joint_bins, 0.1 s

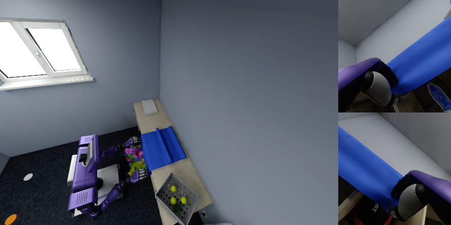R joints 13 6 -22 131 -59 -26 52, 792 -205 641, 93 -1 -37, 37 0 93, 42, tips 26 48 217, 37 116 219, 7 116 219, -22 117 213, -48 121 191. L joints 12 9 -10 134 -37 -22 38, 798 289 653, 93 0 -38, -38 0 -93, 43, tips 26 -47 218, 37 -118 220, 7 -117 219, -22 -117 213, -48 -121 191. Torso joints 80. Camera 765 -797 2450, 31 64 -70, 93 -37 8

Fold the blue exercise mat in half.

125 122 132 124 106 139 148 79 128 126 128 128 130 128 128 131 128 128 130 128 128 131 128 126 122 131 124 115 140 137 80 128 131 128 128 126 128 128 125 128 128 125 128 128 126 128 128
